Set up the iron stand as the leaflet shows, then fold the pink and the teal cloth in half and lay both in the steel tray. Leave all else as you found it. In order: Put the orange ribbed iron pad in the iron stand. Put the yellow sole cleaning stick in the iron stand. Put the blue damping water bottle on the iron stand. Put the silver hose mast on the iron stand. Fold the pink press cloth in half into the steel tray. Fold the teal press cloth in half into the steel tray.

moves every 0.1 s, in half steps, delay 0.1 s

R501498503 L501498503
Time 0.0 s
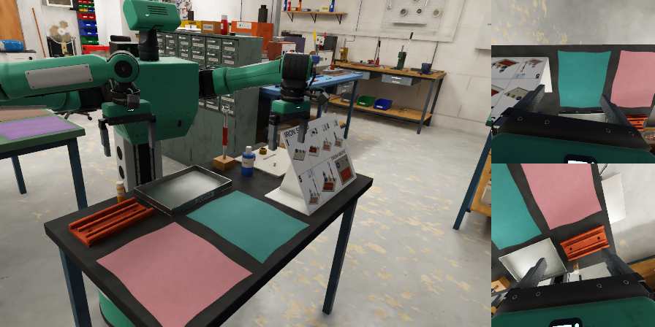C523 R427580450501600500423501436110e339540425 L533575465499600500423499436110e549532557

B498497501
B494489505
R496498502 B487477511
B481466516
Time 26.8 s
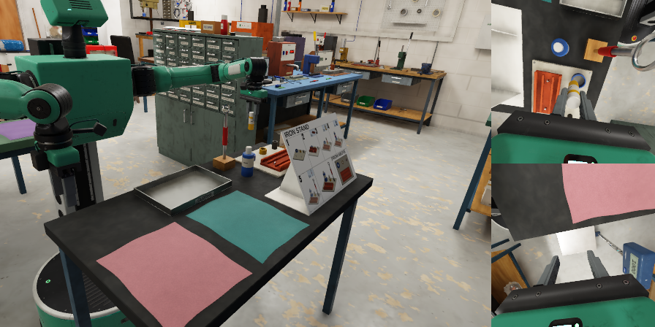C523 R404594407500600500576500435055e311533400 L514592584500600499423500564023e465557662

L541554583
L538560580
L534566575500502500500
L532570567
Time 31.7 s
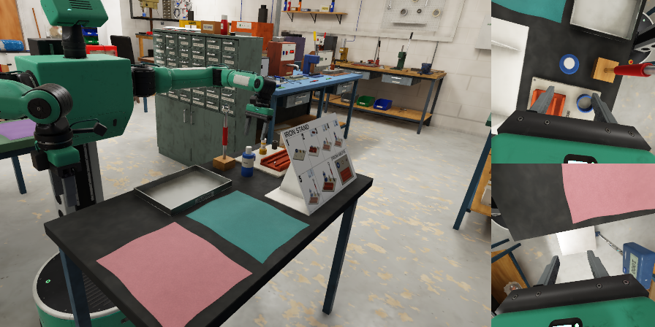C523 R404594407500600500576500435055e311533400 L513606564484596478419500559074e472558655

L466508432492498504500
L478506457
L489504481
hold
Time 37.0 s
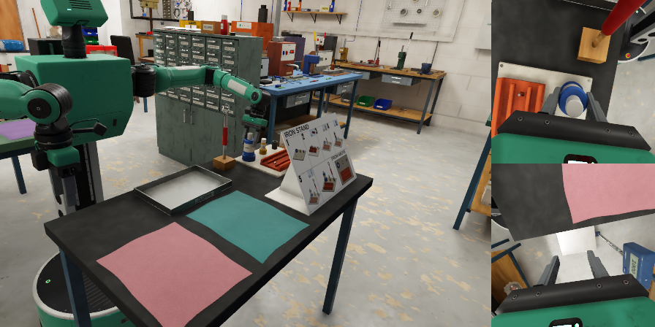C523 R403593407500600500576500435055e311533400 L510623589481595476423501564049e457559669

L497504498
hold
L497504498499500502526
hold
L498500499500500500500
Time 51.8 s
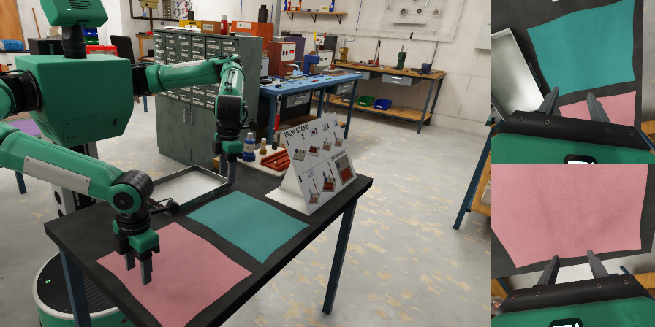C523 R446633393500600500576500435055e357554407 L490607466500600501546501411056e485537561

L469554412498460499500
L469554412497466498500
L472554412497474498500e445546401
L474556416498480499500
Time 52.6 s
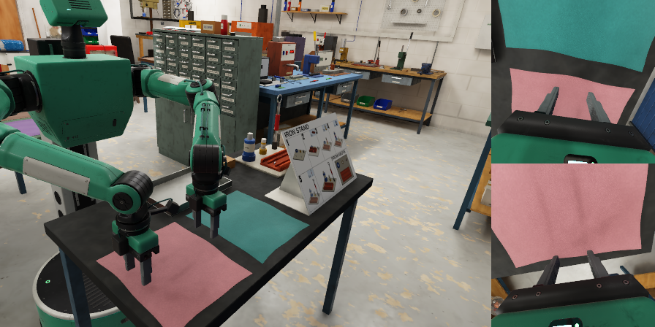C523 R446633392500600500576500435055e357554407 L479631431500600500576501435056e463558521

L499506497
L501500503
hold
hold
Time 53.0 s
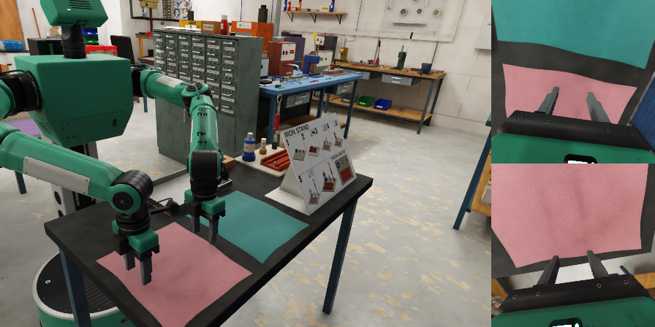C523 R446633393500600500576500435055e357554407 L479633430500600500576500435056e462559520

hold
L499496504
L502496508
L502498508
L501498506
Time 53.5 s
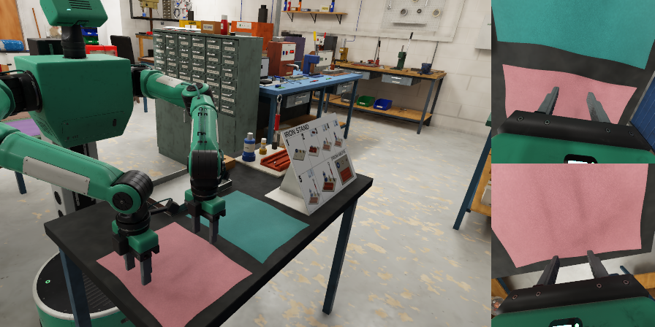C523 R446633393500600500576500435055e357554407 L479633430500600500576500435056e463559521

hold
hold
R501506503 L498506503
R501516503 L495516504
R499530504 L491530503
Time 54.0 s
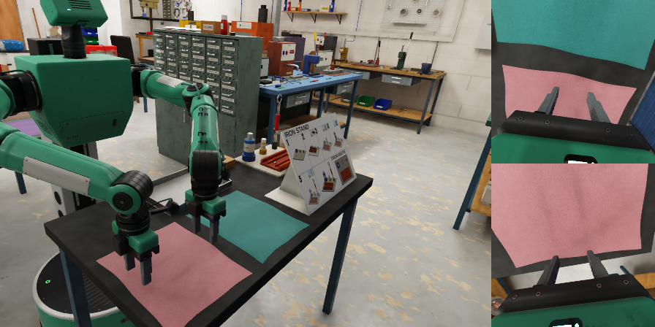C523 R446633392500600500576500435055e357554407 L479633430500600500576500435056e463559521

R499538504 L489538505
R499540502 L491540503
R499534502 L495534504
R498522503498502499500 L498522503e486516486
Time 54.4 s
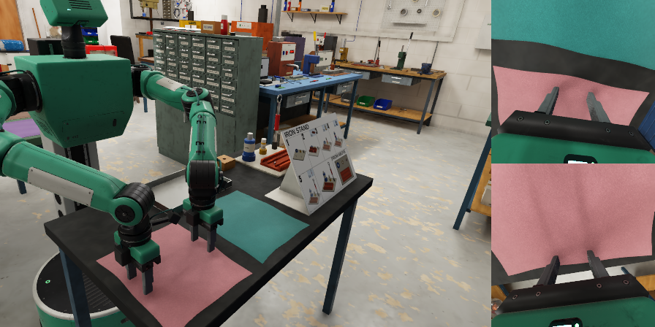C523 R447641393500600501576500435055e358558407 L477641430500600500576500435056e462564520

R498514503 L499510504
R498516503
hold
hold
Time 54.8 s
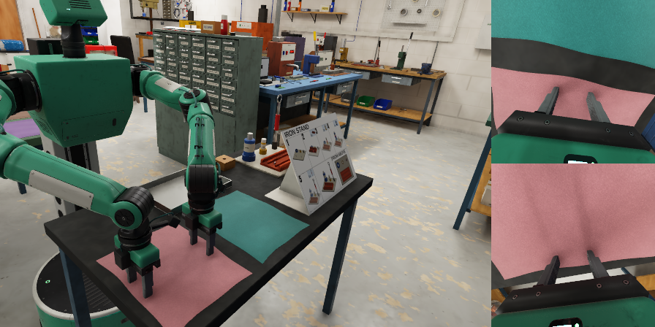C523 R447642392501600500575499434055e359559408 L477643430500600500576500435056e461564519

R498510503500500500492 L501508503501500498492
R498506503 L501506503
R499504502500500500492 L501506503500500500492
L501506503500500500492
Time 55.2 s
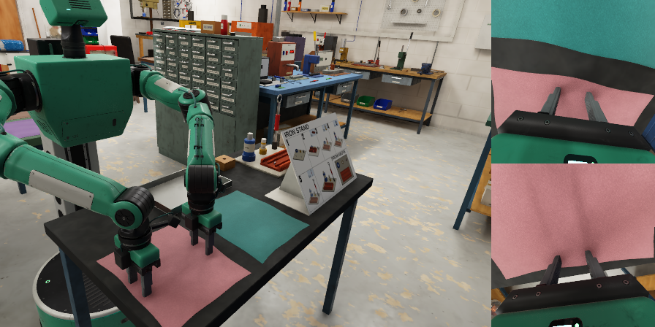C523 R446642393500600500575500434041e359559408 L477643430500600500576500435046e460564519

R501504503500500500492 L499506504500500500492
L499506504500502500492
R498504503500500500492 L499506504500502500492
L499506504500500500492
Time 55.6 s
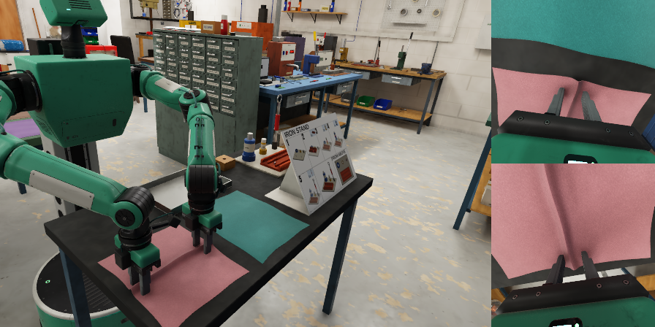C523 R447642393500600500575500434026e359559408 L477643430500600500575500434031e461564519

R498504503500500500492 L499506504500500500492
L501506503500500500492
R499504502500500500492 L501506503500500500492
L499506504500500500492
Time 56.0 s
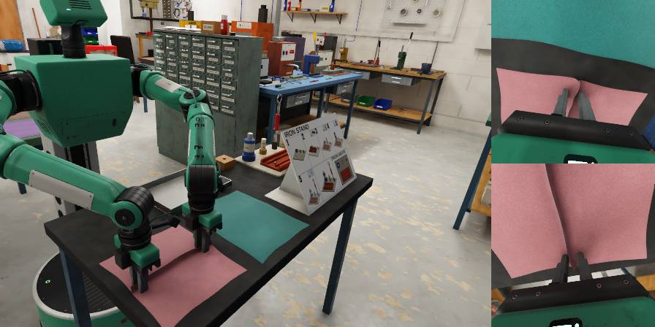C523 R447642393501600500575499434011e359559407 L477643430500600500575500434017e461564519

R499504502500500500495 L499506504500500500492
L499506504500500500494
R500504500500500500497 L501506503500500500496
L501506503500500500497
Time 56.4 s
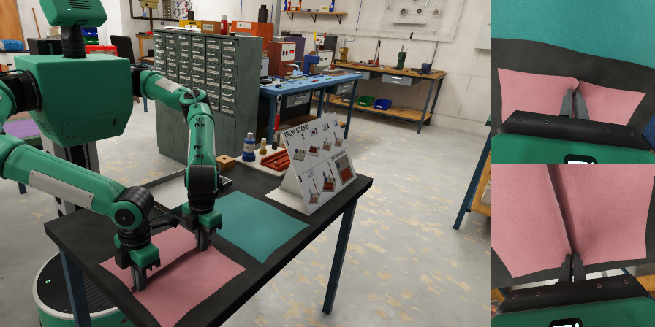C523 R446642393501600500575500434002e359559407 L477643430500600500576500434002e461564519

hold
hold
L499506504500500500497
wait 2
R500494500 L499494504
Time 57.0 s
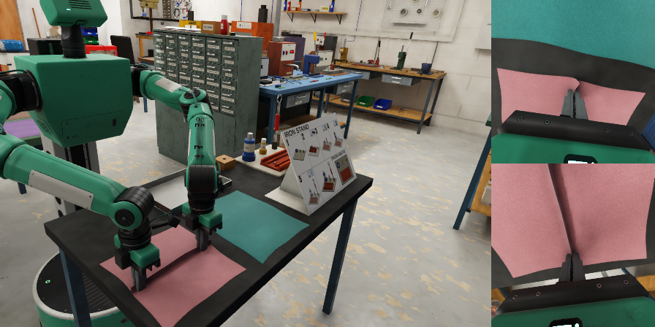C523 R446642393500600500575500434002e359559407 L477643430500600500576500435002e461564519

R500480500 L499480504
R501456503 L499456504
R498432506 L498434506
R496414509 L496414509
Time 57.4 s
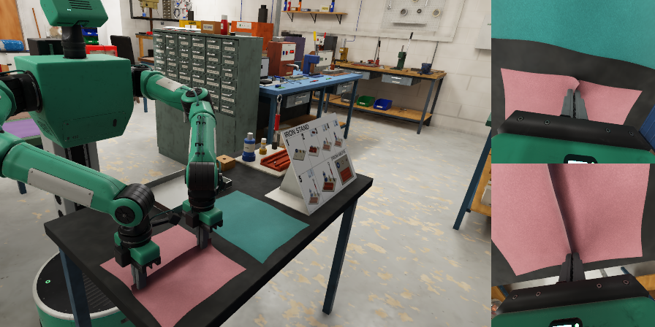C523 R447637392501600500575500434002e357555407 L477637430500600500576500434002e463559521

R495402511501500503500 L497402512e508446510
R496398517e499450504 L497398519502500501500e508440513
R495400526e498448506 L494400527e513442521
R491406539502500504500 L491406539502500504500e519446532
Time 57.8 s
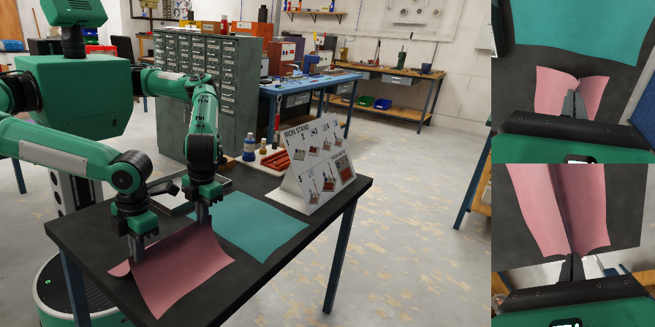C523 R446619395500600500576500435002e355547406 L477620432500600500575500434002e465549524

R487414552504500505500 L489414553504498505500
R486426568506500506500 L486424568506498506500
R483438580506500506500 L483438580506500506500
R480452592506500506500 L481452590504500508500
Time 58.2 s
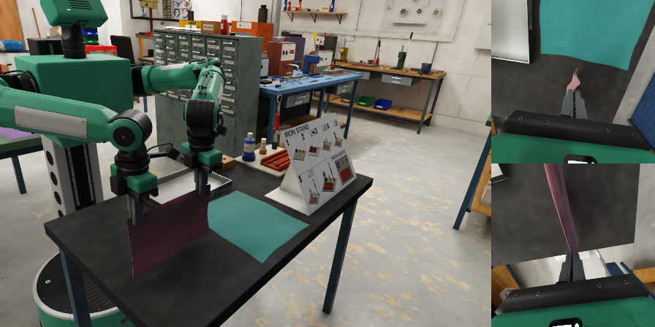C523 R444601405497600502576504435002e352537407 L474602442498600502576503435002e471537534

R478464598507500507500 L478464598506500509500e537472575
R476476602507498507500 L475476603508500510500e533476577
R476484604509498508500 L475484603509498508500
R475490606508498510500 L475490606509498508500
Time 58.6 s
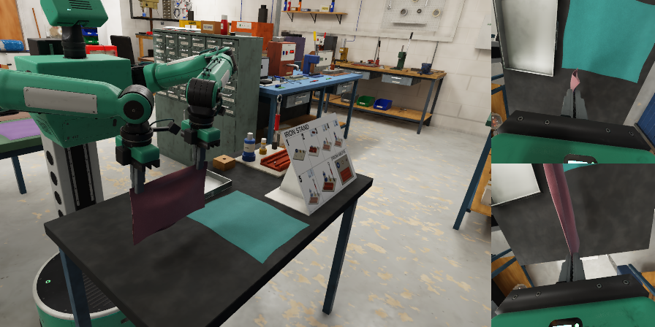C523 R439593424493600506576509435002e351531408 L470594462493600506575509435002e479530552

R476494604506498509500 L475494606508500510500
R475496606507496507500 L475498606508500510500
R475498606509496508500 L474500608508500510500e519498580
R475502606509494508500 L474502608506500509500
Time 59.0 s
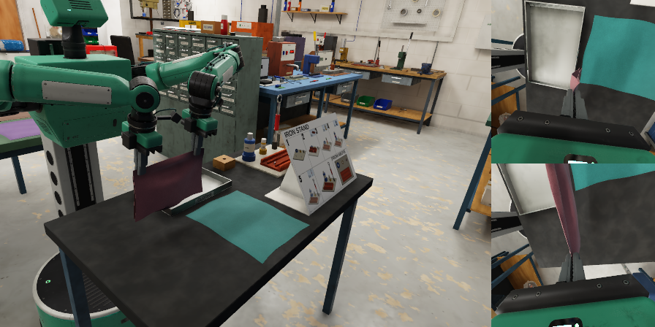C523 R434592446487599511576517437002e354529410 L465592484487599511575517436002e485528570

R475504606508494506500 L475502606507500507500
R475504606508492506500e534496520 L475504606509500508500
R475502603510490507500 L474504605508500510500
R475502603510488507500 L474504605508498510500
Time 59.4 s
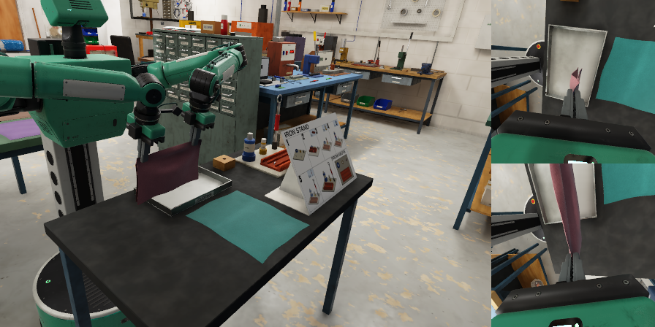C523 R429593469481597515578524442002e360528414 L460593506482597515574524437002e488528589

R474504605511486505500 L474504605508498510500
R475504603511484505500 L474504605509500508500e495514583
R475502599511484505500 L474504600507500507500e491514583
R477502585509486504500 L477504585507500507500e490516573
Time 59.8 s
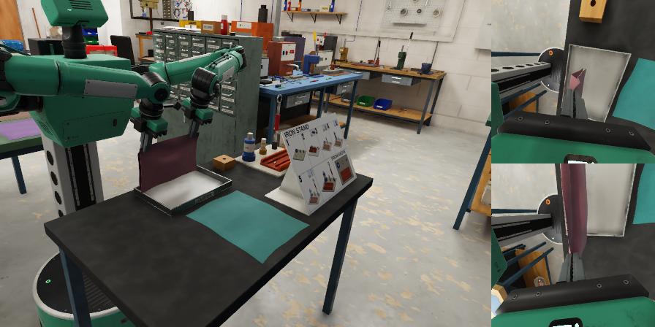C523 R424594491475595520582531452002e369528419 L455594529476595520572531439002e488532608

R481502569509488501500 L480504570506500506500
R487502549507492500500 L484502549504500505500
R489500531506494502500 L489500531
R493500514 L494498516
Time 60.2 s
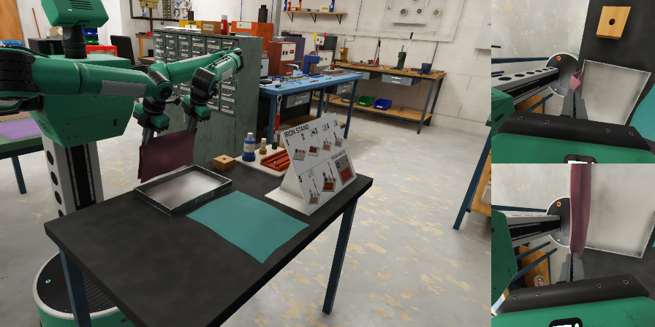C523 R420595507472593523586535462002e376530425 L451595545471593523571536440002e485535623

L497498505502500501500
hold
hold
R497498501
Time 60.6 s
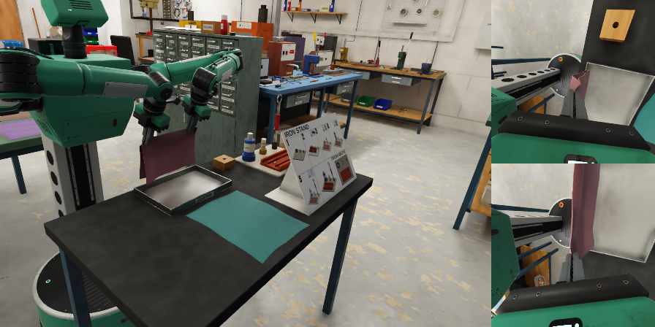C523 R420595508471593524586536463002e377530425 L451595546471593523571537440002e485536624

hold
R496498499 L496498499
L495500497
hold
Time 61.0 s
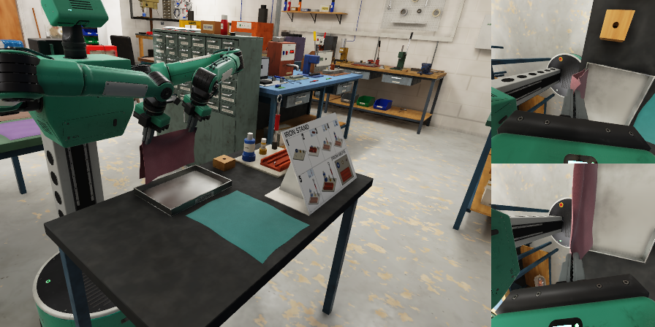C523 R420595508471593524586536463002e377530425 L450595546471593523571537440002e485536624

hold
hold
hold
hold
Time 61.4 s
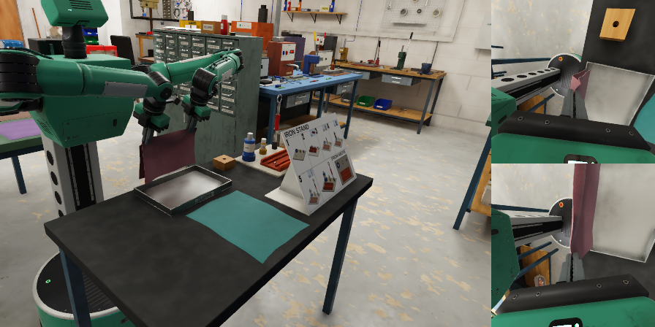C523 R420595508471593524586536463002e377530425 L450595546471593523571537440002e485536623

hold
R497504498 L497504501502500501500
R497514498501502503500 L498512499503500502500
R499526497503504507500 L498526496505500503500
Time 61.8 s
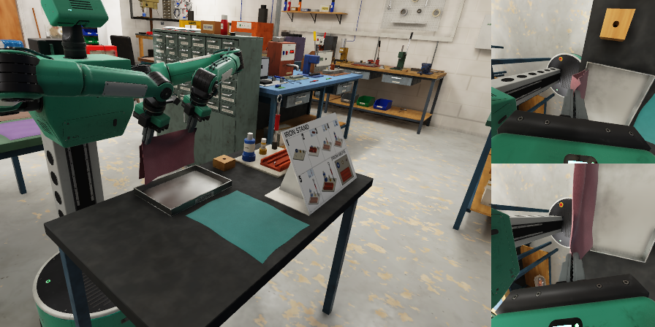C523 R420595508471593524586536463002e377530425 L450595546471593524571538440002e485536623

R501536496503506507500 L499534494504500505500
R504542491502506508500 L506540492506498506500
R511542488502508508500 L509542489506498506500
R518542483502510508500 L517542482506500506500
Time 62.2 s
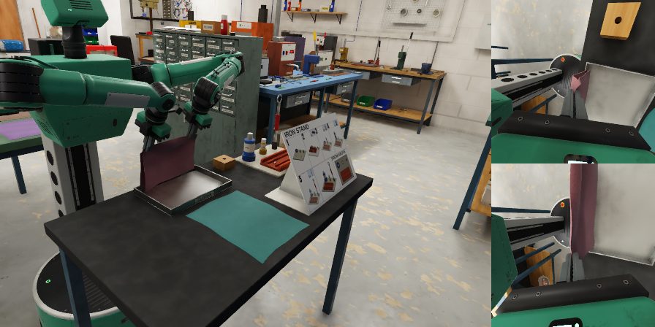C523 R420602507467591526582541461002e378535424 L451602545467591527570542442002e487539620

R524542478502510508500 L524540478504500505500e510508466
R528542473500510507500 L529540474505500503500e512510464
R529542474500510507500 L530542472503498502500e511516462
R529540474500508507500 L530542472503498502500
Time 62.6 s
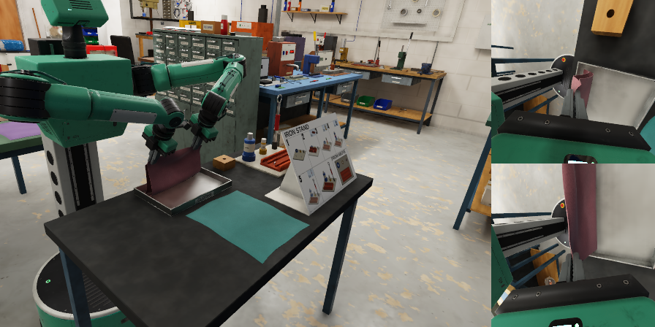C523 R426612502463588530576547455002e380542424 L457612540463588530568548444002e489541613

R530542472500508507500 L531540475504500505500
R530542472500508507500 L531540475504500505500
R530542472500506507500 L530540472503500502500
R530540472501506506500 L530540472503500502500
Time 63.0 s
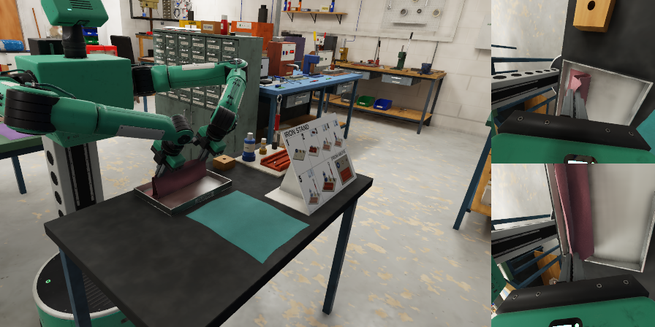C523 R433621497460586533570552451002e383549426 L464621534460586532566552446002e491546605

R530540472501504506500 L530540472504500505500
R530540472501504506500 L532540473504500505500
R529542474501502506500 L531542475505500503500
R529540474502502504500 L528540476503500502500
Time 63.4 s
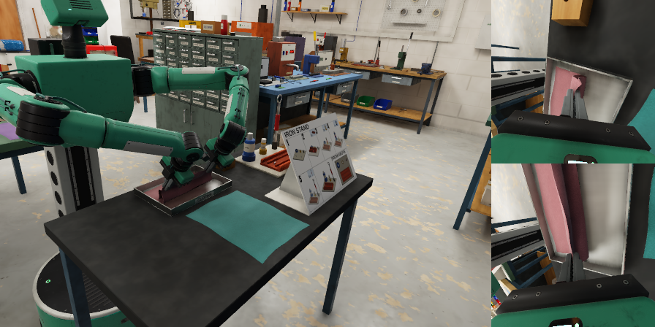C523 R440630491457583535566556449002e386557428 L471630528457583535565556448002e493551596

R527536477502502504500 L525534476502500504500
R519526482 L519524482e499514461
R511516488 L512516489502500501500e499506473
R503506495500500500500 L504506493e499508483
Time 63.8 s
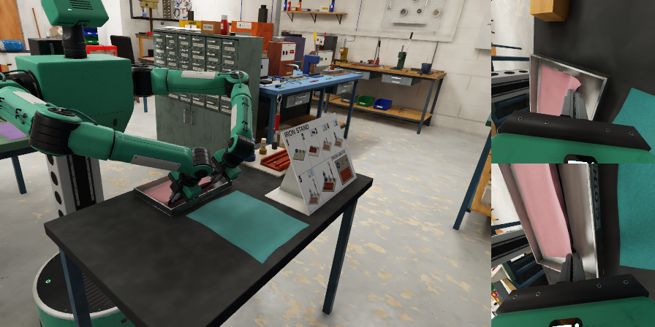C523 R447638486455581537564558450002e390563432 L477638523454581537563559449002e493556588

R498500499
R497500501
hold
hold
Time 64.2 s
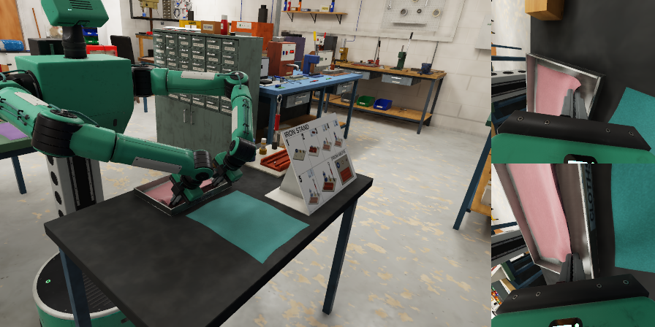C523 R448639485455581537564558450002e390564433 L478639523454581537563559449002e493556587

hold
R493494503500500500510 L492494504500500500510
R488490507500500500524 L489488509500500500524
R484486509 L486486510
R484486509500500500515 L486486507500500500515
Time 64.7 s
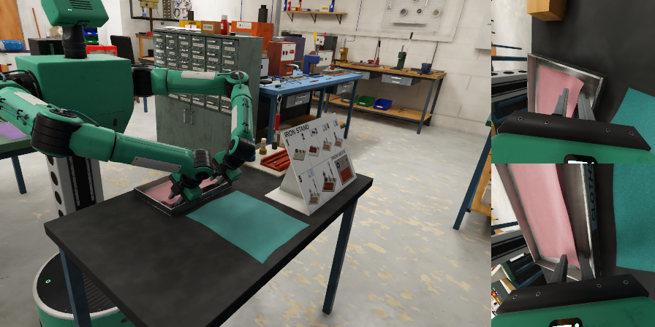C523 R446638486455581537564558450026e389563432 L477637524454581537563559449026e493555589

R488486507 L488486507
R492484504500500500515 L492484504500500500515
R500480500 L500480500
R506476494 L506476492
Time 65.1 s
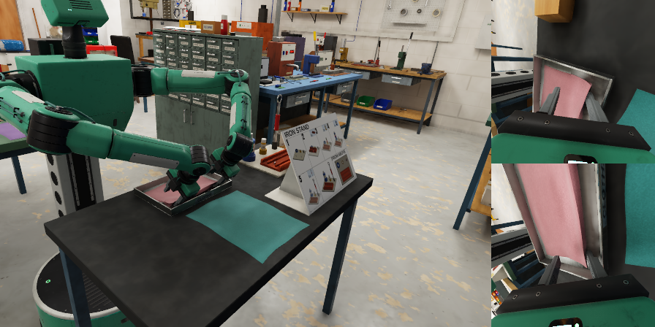C523 R445635487455581537564558449056e389562431 L475635525454581537563559449056e493554591

R514468486 L514468486
R523460479 L524458478501500498500
R537458469498500496500 L540456469499500494500
R553462461495502489500 L555462460495502489500e496482466
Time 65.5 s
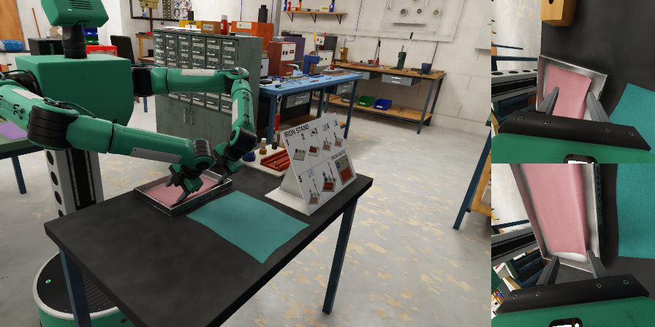C523 R448629484455581537563558449056e389559432 L479629522455581537563558449056e493552589

R569472450489504481500 L574474451489504481500e495480461
R579484442483504472500 L585484444483504472500e495482461
R585494437480502465500 L590494437480504465500e494486462
R588502433478504461500 L591502436478504461500e495494461
